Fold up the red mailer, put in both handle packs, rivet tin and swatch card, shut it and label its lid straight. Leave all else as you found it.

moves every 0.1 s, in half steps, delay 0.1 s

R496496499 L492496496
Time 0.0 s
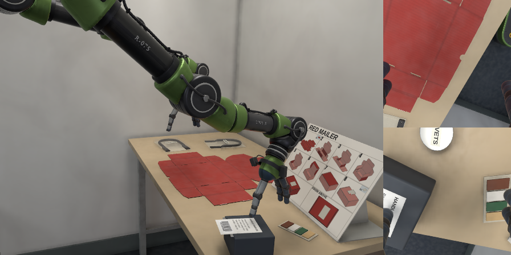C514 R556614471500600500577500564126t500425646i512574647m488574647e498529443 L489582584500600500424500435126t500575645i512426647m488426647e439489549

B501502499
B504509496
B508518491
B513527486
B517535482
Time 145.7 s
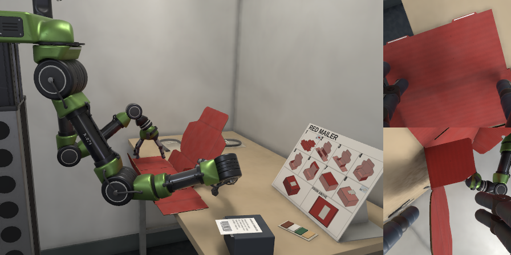C514 R513613535454525585420446472066t500458645i512541646m488541647e442610491 L447630629498599514600502496120t500571647i512426647m488441651e360620597

R457500438472514471500 L539494425480528498500
R444502442469514470500 L540494422480528498500m500495498
R432504444469514470500 L537498419483528499500
R422506447470516472500 L536500417487528500500
R410508447470516478500 L534508416494530500500
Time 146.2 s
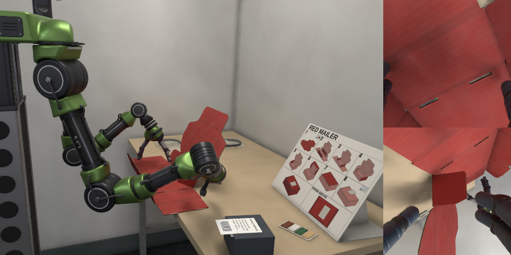C514 R504614522470550581409460491066t500458645i512541646m488541647e429615489 L455629613500600502597500476126t500575646i512426647m488426647e367620599

R399510446470518486500 L533514414496530499500
R391512447470516493500 L533518414497530499500
R389514449473516496500 L531520419497528499500
R405514459479512498500 L524520431500522500500
R426512471484510501500 L517516448500516500500
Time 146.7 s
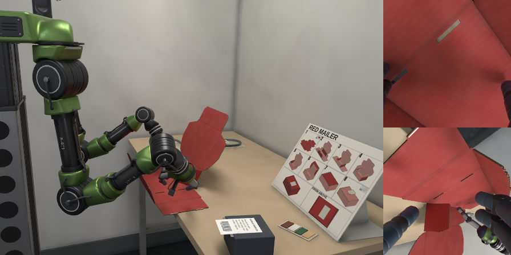C514 R484617511486568572406469511066t500458645i512541646m488541647e407620492 L462632595500600500590500456126t500575646i512426647m488426647e371619598

R455508485 L511510469499510498500
L504504486
hold
hold
hold
hold
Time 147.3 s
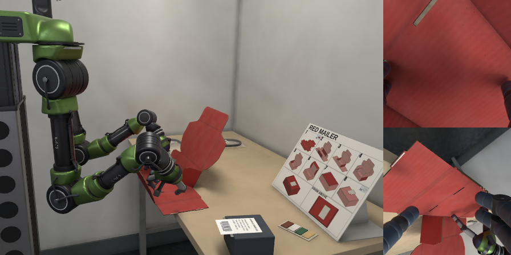C514 R477618508487572568406469515066t500458645i512541646m488541647e398620494 L464634590500600499587499451126t500575646i512426647m488426647e372619597

hold
R497498497
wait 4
R498500501
L498500501
Re492490502 Le498490501
Re487482504 Le494484500
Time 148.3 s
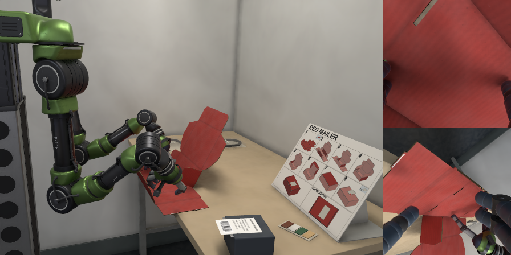C514 R476618508487572569406469515066t500458645i512541646m488541647e398620494 L464634590500600499587499451126t500575646i512426647m488426647e372619597

Re483474506 L498500501e489476499
R498500501499500498500e479470507 Le487472500
Re477464507 Le485466500
R498500501e477458507 Le483462499
Re477454507 Le483456499
